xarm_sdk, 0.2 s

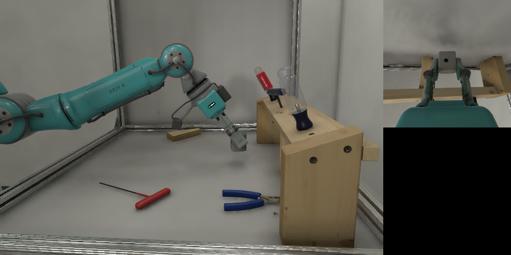R 1098 137 64, 59 10 -80, -17 99 0, 35. Camera 1086 -570 243, -13 97 -21, 99 13 -4
arm.set_servo_cartesian([1098.4, 137.4, 63.7, -179.8, 36.4, -170.2])
arm.set_gripper_position(308)

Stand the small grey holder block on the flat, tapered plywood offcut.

arm.set_servo_cartesian([1069.6, 181.8, 66.2, -179.8, 36.3, -166.7])
arm.set_gripper_position(222)
